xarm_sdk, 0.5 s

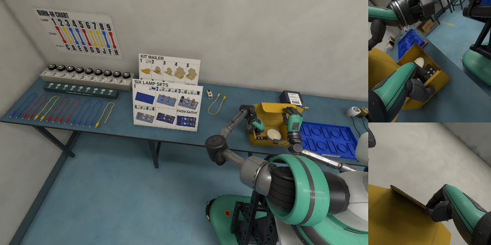R 532 -13 1020, 96 9 -26, 26 2 97, 0, tips 14 39 124, 17 51 124, 2 53 125, -13 51 121, -27 50 109. L 462 112 853, 1 0 -100, 12 99 0, 3, tips 15 -35 123, 20 -54 125, 4 -52 124, -13 -49 121, -26 -50 109. Base. Camera -142 527 1746, 58 2 -82, 10 -99 5
right.set_servo_cartesian([532.4, -12.5, 1020.2, 105.1, -0.2, 95.2])
right.set_gripper_position(0)
right.move_thumb(14.1, 38.6, 124.1)
right.move_index(17.0, 50.9, 123.9)
right.move_middle(2.4, 52.7, 125.1)
right.move_ring(-12.7, 51.0, 121.3)
right.move_little(-27.1, 49.8, 108.8)
left.set_servo_cartesian([461.5, 111.7, 852.6, 179.9, 0.6, 173.1])
left.set_gripper_position(27)
left.move_thumb(14.5, -35.0, 123.4)
left.move_index(20.0, -54.3, 124.7)
left.move_middle(3.5, -52.0, 124.4)
left.move_ring(-12.7, -49.1, 121.5)
left.move_little(-26.5, -50.1, 108.9)
base.move(0.0, 0.0, 0.0)

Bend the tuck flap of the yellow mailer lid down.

right.set_servo_cartesian([536.4, -12.5, 997.8, 99.0, -0.4, 95.6])
right.set_gripper_position(2)
right.move_thumb(18.0, 71.6, 107.6)
right.move_index(19.3, 36.7, 117.3)
right.move_middle(5.2, 38.2, 117.1)
right.move_ring(-12.3, 47.1, 119.4)
right.move_little(-27.0, 49.8, 108.8)
left.set_servo_cartesian([460.7, 112.8, 845.4, 179.7, 0.2, 172.8])
left.set_gripper_position(0)
left.move_thumb(11.8, -69.0, 106.4)
left.move_index(19.3, -28.5, 110.8)
left.move_middle(4.3, -45.1, 121.2)
left.move_ring(-12.1, -46.4, 120.3)
left.move_little(-26.5, -49.9, 108.8)
